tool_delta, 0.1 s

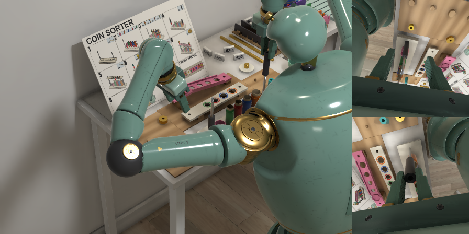R 278 1011 1507, 1 100 -1, 64 -2 -77, 19. L 1 1023 1276, 27 94 22, -64 0 77, 55. Base. Camera 1241, 0 64 76, 100 0 0

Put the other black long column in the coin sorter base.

R500501503500500500497 L500500500 B500500500
